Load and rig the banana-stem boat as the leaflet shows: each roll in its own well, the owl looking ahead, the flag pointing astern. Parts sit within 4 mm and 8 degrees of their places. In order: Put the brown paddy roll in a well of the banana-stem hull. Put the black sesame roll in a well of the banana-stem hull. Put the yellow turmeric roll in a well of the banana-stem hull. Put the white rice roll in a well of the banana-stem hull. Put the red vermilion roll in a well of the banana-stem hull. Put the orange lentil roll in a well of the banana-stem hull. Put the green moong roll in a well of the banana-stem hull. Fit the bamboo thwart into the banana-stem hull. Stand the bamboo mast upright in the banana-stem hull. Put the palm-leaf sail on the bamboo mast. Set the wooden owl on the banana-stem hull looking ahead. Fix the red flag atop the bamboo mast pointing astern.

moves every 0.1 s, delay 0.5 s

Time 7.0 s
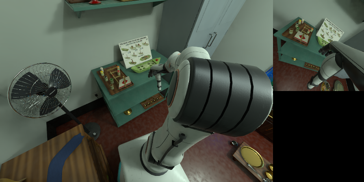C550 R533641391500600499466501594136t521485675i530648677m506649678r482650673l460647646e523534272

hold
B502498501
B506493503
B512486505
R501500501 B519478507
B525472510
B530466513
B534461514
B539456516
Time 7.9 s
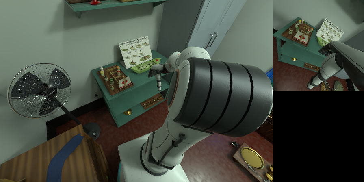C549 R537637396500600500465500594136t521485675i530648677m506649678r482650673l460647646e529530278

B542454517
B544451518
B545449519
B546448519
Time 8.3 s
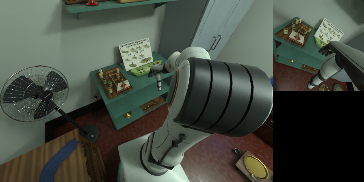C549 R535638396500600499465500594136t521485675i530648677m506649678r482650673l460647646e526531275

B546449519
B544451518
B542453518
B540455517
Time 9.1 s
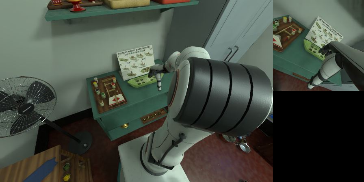C550 R536637395500600499464501593136t521485675i530648677m506649678r482650673l460647646e527530273

B514484507
B508491504
hold
hold
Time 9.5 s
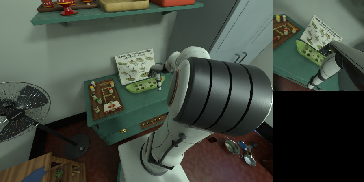C550 R538638393500600499465501594136t521485675i530648677m506649678r482650673l460647646e528531273

hold
hold
hold
Rm500499500
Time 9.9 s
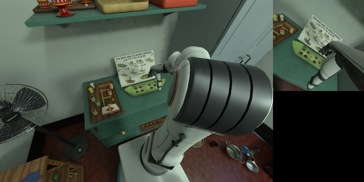C549 R538639391500600499465501594136t521485675i530648677m506649678r482650673l460647646e529532272

Ri498500500m500483501r500491501l500499501
Ri495500500m500438481r500454496l502475509
Ri493500499m502420447r502415462l507431500
Ri494500499m503441437r503426433l510413463
Rm502477456r502463432l506443435
Rr501492467l502482444
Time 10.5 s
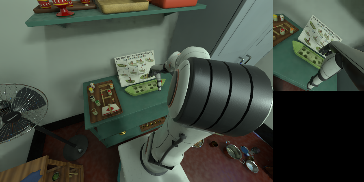C549 R538639391500600499465501594136t521485675i530648677m506649678r482650673l460647646e530532272

Rm501499491r501499492l500500475
Rm501500494r501500497l501500497
Rr501500497l501500497
Rr500500497
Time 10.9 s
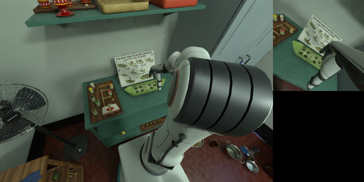C549 R539639391500600499466501594100t521484675i522648676m508564620r485559619l469560627e530532272

Rr500500497l501500497
Rl500500499
Rr500500498
hold
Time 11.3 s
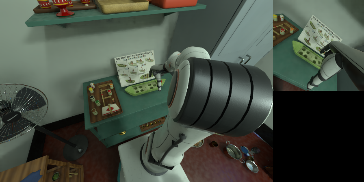C549 R538639391500600499465501594100t521484675i522648676m509562606r486557598l470555588e530532272

hold
hold
hold
hold
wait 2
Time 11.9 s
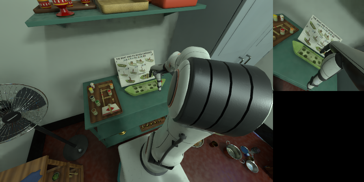C549 R538639391500600499465501594100t521484675i522648676m509562606r486557594l470555585e530532272

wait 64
R490500497500497500500t500503501i500490502
R480501494500494500500t500509501i500484502
R472502492500491500500t500511501i500483501
R468502491500489500500t500511500i500487500
R463503490500488500500t500512500i500487500
R459504489500487501500t500513500i500487500
R459504488500487501500t500513500i500487500
R458503487500487501500t500512500i500488500
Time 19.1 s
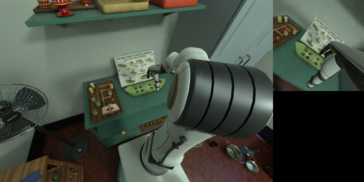C549 R531639389500600499458501591083t522493677i522632678m509562606r486557594l470555585e529532271

R458502487500487502500t500511500i500490500
R458503487499487502500t500511500i500495500
R459503487499487501500t500510500i500497500
R459503488500487501500t500501500i500497500m500500499
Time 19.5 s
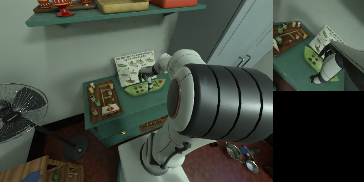C549 R517641385501600499444501583062t522507677i522617678m509562606r486557594l470555585e529532270

R459503488500487502500t500511499i501484498m500500496r500501497l501501498
R460503488500487502500t500503500i499500500m499500500r500500499l501500500
R459502488500487502500t500509499i500496499m499500500r500500499l501500500
R458502489500487502500t500499500i499508501m500500502r500500501l500500501
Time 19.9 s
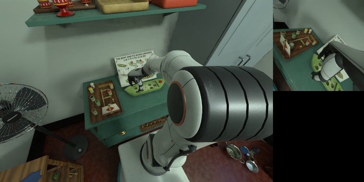C549 R498642379501600499429502570042t522521677i522606678m509561606r486557594l470555585e529532269

R457503488499487502500
R459504488499487501500
R459503488500487501500
R459503487500487502500
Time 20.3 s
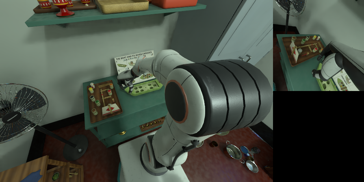C549 R481644374502600499416502554031t522529676i522600677m509561604r486557593l470555584e529532272

R459503487500487502500
R460503488500487502500
R460503489500487502500
R459503489499487502500
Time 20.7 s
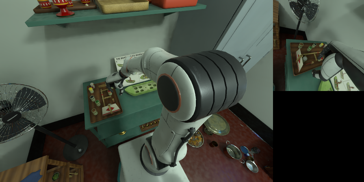C549 R463645369502600499407502537034t522528676i521605678m509561605r486557594l470555584e527532278

R458503488499487502500
R460504488500487501500
R465510488500489501500
R471517488500491502500
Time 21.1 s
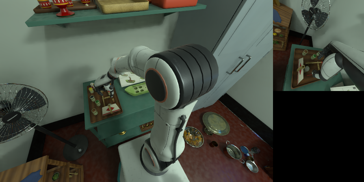C549 R443647363502600500401502515034t522528676i521605678m509561605r486557594l470556584e520534286

R478525488500493502500
R485529489500496502500
R488529490500497502500
R490526491500497501500
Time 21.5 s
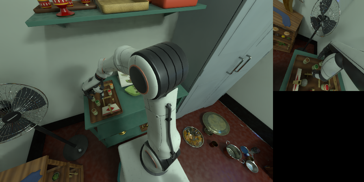C549 R427649359502600499400502498034t522528676i521605678m509561605r486557594l470556584e514536292

R492522493500498501500
R494518495500498501500
R498510496
R500503499
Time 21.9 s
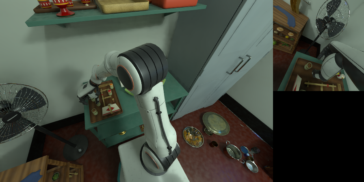C549 R418661354502600499401502489034t522528676i521605678m509561605r486557594l470556584e506539298

hold
hold
hold
hold
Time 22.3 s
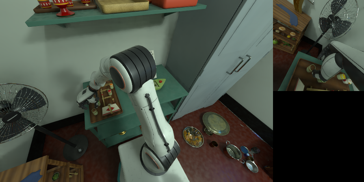C549 R414670351502600499401502485034t522528676i521605678m509561605r486557594l470556584e501543302

R502498499
R503497499
hold
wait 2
R504504501
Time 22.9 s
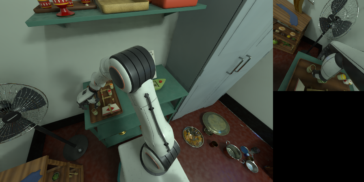C549 R414670351501600499401501485034t522528676i521605678m509561605r486557594l470556584e500543303

R506509502
R506514502500500501500
R505515501
R503516500
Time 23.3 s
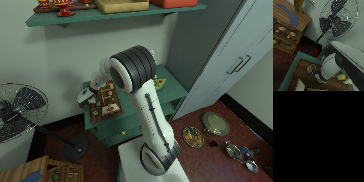C549 R415670351501600499401501485034t522528676i521605678m509561605r486557594l470556584e501543302

R502515499
R501513499
R501510499
R501505499
